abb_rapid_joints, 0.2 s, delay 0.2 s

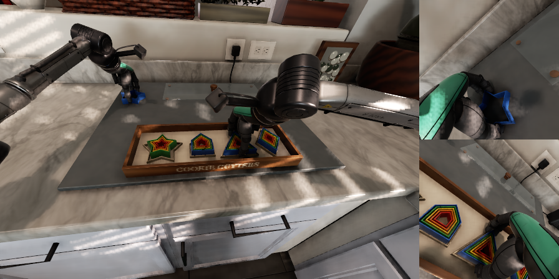R joints 102 63 -79 136 -118 87 -105, 441 -132 42, 1 0 -100, 100 -5 1, 62, tips 15 9 124, 25 85 126, 5 86 126, -10 40 66, -21 39 59. L joints 96 18 -64 46 55 -69 21, 751 184 32, 1 0 -100, -100 6 -1, 60, tips 15 -10 125, 25 -85 125, 5 -84 125, -10 -43 56, -22 -42 51. Torso joints 177. Base. Head -11 31. Camera 164 10 316, 72 -17 -67, -18 -98 6
T_ROB_R: MoveAbsJ [101.7,63.4,-78.9,136.3,-117.8,87.1,-104.8], vmax, fine, tool0;
T_ROB_R: g_MoveTo 62.2;
T_ROB_R: Set_thumb [14.7,8.6,124.1];
T_ROB_R: Set_index [24.5,85.2,125.6];
T_ROB_R: Set_middle [5.4,86.5,125.7];
T_ROB_R: Set_ring [-9.8,40.1,66.3];
T_ROB_R: Set_little [-21.1,38.7,59.3];
T_ROB_L: MoveAbsJ [96.1,18.2,-64.3,45.9,54.8,-68.8,21.2], vmax, fine, tool0;
T_ROB_L: g_MoveTo 59.6;
T_ROB_L: Set_thumb [14.6,-9.8,124.8];
T_ROB_L: Set_index [25.3,-84.9,125.2];
T_ROB_L: Set_middle [5.0,-83.8,125.2];
T_ROB_L: Set_ring [-10.0,-43.5,55.7];
T_ROB_L: Set_little [-22.1,-42.0,50.9];
Set_torso [177.5];
Set_base [0.0,0.0,0.0];
Set_head [-10.6,31.5];

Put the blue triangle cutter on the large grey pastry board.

T_ROB_R: MoveAbsJ [103.6,62.9,-76.7,135.4,-114.2,88.9,-106.0], vmax, fine, tool0;
T_ROB_R: g_MoveTo 43.9;
T_ROB_R: Set_thumb [16.0,24.5,123.2];
T_ROB_R: Set_index [22.9,76.9,125.6];
T_ROB_R: Set_middle [6.1,79.4,124.4];
T_ROB_R: Set_ring [-9.8,40.0,61.2];
T_ROB_R: Set_little [-20.1,39.3,55.1];
T_ROB_L: MoveAbsJ [96.9,17.9,-64.0,45.4,55.1,-69.6,20.8], vmax, fine, tool0;
T_ROB_L: g_MoveTo 72.4;
T_ROB_L: Set_thumb [14.6,-3.1,124.5];
T_ROB_L: Set_index [24.5,-92.7,125.2];
T_ROB_L: Set_middle [5.9,-91.6,125.1];
T_ROB_L: Set_ring [-10.0,-42.4,57.2];
T_ROB_L: Set_little [-22.1,-41.5,52.9];
Set_base [-0.1,0.0,0.0];
Set_head [-10.5,31.5];
